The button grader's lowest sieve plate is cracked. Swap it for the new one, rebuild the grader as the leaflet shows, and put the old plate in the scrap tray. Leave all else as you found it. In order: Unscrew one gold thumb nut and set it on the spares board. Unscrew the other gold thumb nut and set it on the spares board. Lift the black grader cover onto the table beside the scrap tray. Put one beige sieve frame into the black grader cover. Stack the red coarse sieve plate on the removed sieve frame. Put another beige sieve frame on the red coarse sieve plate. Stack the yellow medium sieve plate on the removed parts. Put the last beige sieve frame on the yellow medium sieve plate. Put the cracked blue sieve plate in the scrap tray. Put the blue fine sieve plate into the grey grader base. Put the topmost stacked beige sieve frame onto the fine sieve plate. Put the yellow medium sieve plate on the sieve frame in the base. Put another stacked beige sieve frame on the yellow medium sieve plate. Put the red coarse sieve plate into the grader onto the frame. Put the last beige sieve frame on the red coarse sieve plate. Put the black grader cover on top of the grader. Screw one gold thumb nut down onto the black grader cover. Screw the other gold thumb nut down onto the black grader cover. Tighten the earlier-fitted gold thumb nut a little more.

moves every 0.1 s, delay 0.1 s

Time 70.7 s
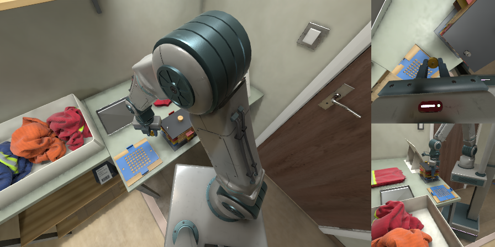C557 R461650332500600501600500494025e505526291 E506557

R501509499500520500500
R501508499500520500500
R500507500500520500500
R499507500501520500500e490504496
R499508501501519500500
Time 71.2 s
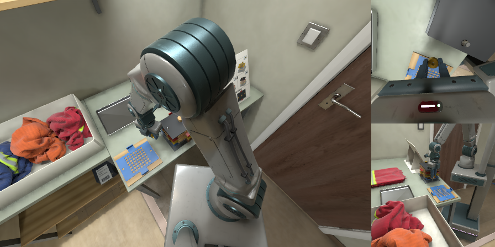C557 R461654331501600501591500458025e501528291 E506557

R499508500500519501500
R500507500500520501500
R500507500500520500500
R499509499500518500500
R499514500500514500500
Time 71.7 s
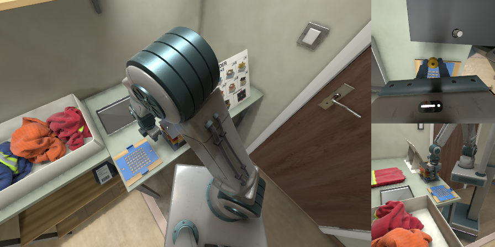C557 R460658331501600502571501429025e496530290 E506557

R500520500500510500500
R500523500500506500500
R501523501
R501521501
R501518500
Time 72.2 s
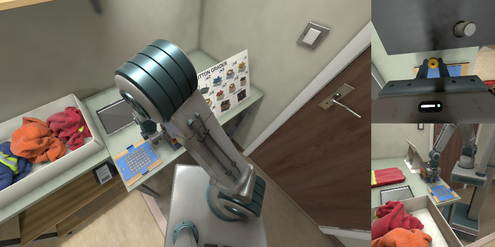C557 R460669331501600501561500421025e490536294 E506557

R501510499
hold
R501500500
hold
hold
